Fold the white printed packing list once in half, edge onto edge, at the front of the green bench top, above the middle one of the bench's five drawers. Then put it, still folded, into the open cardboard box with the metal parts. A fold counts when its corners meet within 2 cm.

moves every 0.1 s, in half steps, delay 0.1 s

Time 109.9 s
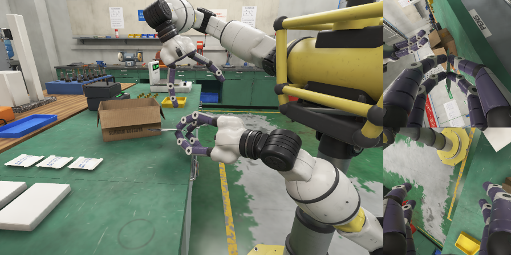C521 R504542481547588506413547487201t529383735i529617735m471616735r471384735e516462582 L493570424425513565481590461000t529512736i529488736m471487736r471512736e648635360

L479488491472506515500
L481490494472506515500
L481490494472506515500e438500446
L484492496472508515500e437498442
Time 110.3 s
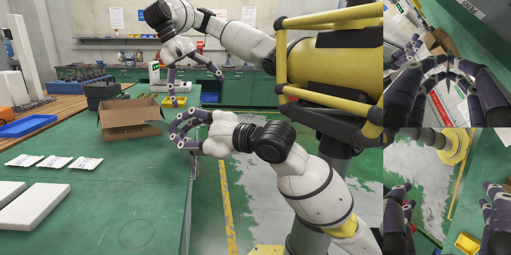C521 R504542481547588506413547487201t529383735i529617735m471616735r471384735e516461582 L488568422426518565470577444000t529512736i529488736m471487735r471512736e634636351

L485490494472510515500e435494440
L485492494472510515500e437490440
L487490494472510515500
L487492494470510515500
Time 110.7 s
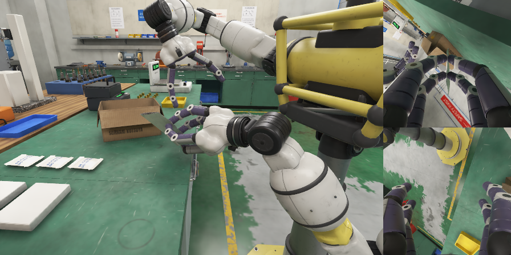C521 R504542481547588506413547487201t529383735i529617735m471616735r471384735e515461582 L485567421428524565458560432000t529512736i529488736m471487735r471512736e621635339

L487490494472512515500
L488492497472512515500
L488494497470512515500
L488494497470510515500
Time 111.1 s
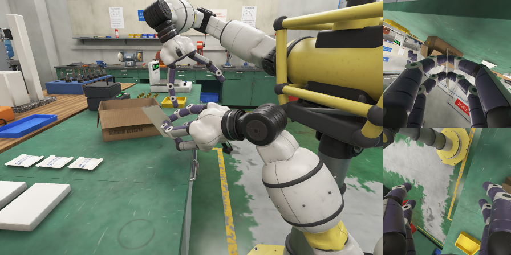C521 R504542481547588506413547488201t529383735i529617735m471616735r471384735e515461582 L483565420430530565447538425000t529512736i529488736m471488735r471512736e608631327

L488492497472510515500
L490492497472512517500
L492492499470512516500e442466447
L492494499470512515500
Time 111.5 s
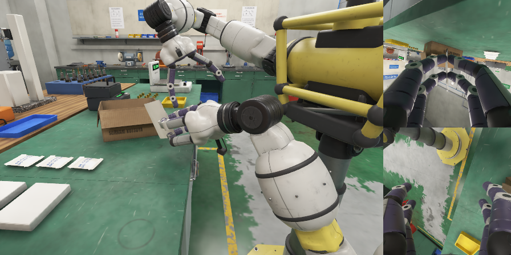C521 R504542481547588506413547488201t529383735i529617735m471616735r471384735e515461582 L480564420431536563438514423000t529512736i529488736m471488735r471512736e596626317

L492496497470512515500
L494494497472512513500
L494494497472514513500
L494494497473518511500
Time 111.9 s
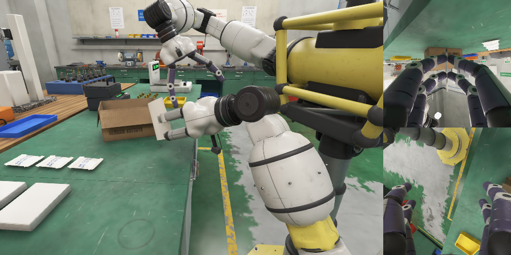C521 R504542481547588506413547488201t529383735i529617735m471616735r471384735e515462582 L479563419431541560431490428000t529512736i529488736m471488735r471512736e585618307

L492494497473518511500
L492492497473518511500
L496492500473520511500
L496492498473520511500
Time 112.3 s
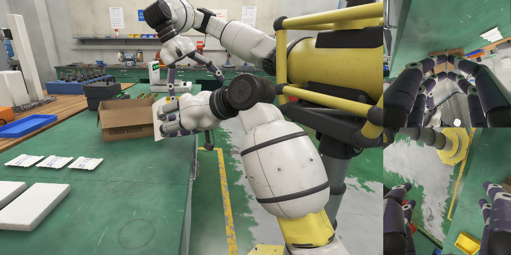C521 R504542481547588506413547487201t529383735i529617735m471616735r471384735e515461582 L478562419435548559425470441000t529512736i529488736m471488735r471512736e575609299

L495494495473518511500
L494494497473518509500
L496494500475518509500
L494494499475516509500
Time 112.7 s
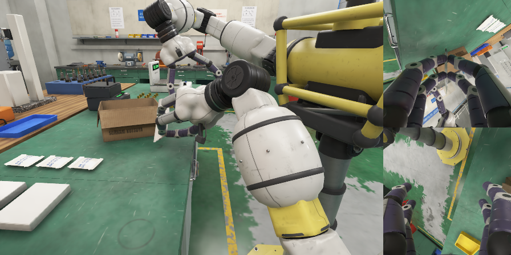C521 R504542481547588506413547488201t529383735i529617735m471616735r471384735e515461582 L477561418438554557422453460000t529512735i529488736m471488735r471512736e565598292

L496496500474516511500
L496496500474516511500
L496496498475516509500
L496496500475518509500
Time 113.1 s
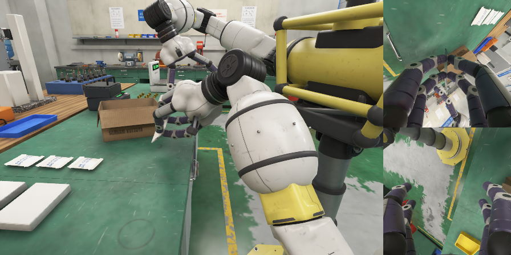C521 R504542481547588506413547488201t529383735i529617735m471616735r471384735e515462582 L476561418440559553423440479000t529512735i529488736m471488735r471512736e558588288

L498496502475516509500
L498496502475516509500
L498496502477516509500
L498498500477516507500
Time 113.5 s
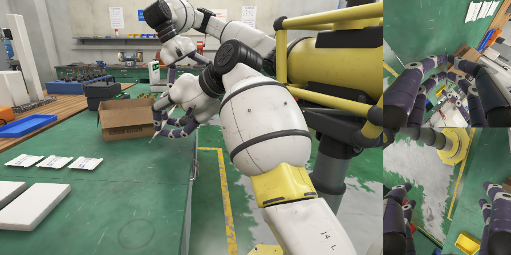C521 R504542481547588506413547488201t529383735i529617735m471616735r471384735e515461582 L476560418441564549426432500000t529512735i529488736m471488735r471512736e551578286

L496500498477516507500
L496504500479516506500
L498512502479516504500
L496518500479516504500
